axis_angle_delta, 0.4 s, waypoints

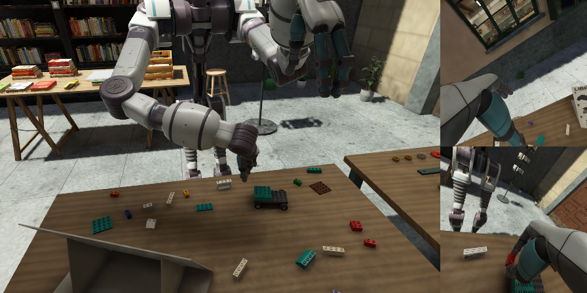R 559 48 109, -1 1 -100, -76 65 1, 13, tips 21 35 153, 23 80 155, 9 56 78. L 859 43 573, 0 0 -100, -100 0 0, 119, tips 21 14 152, 30 -130 154, 6 -130 154. Base. Camera 1313 -267 723, -83 23 -52, 27 96 -1

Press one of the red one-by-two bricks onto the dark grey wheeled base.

right position: 6.4 8.3 0.0; rotation: -0.03 -0.04 1.00 16.4; gripper: 0.0; thumb: 0.3 2.0 -0.6; index: 0.3 -1.9 -0.6; middle: 0.0 0.0 0.0
left position: 0.0 0.0 0.1; rotation: 0.24 -0.91 0.33 0.2; thumb: 0.0 0.0 0.0
base: 0.0 0.0 0.0
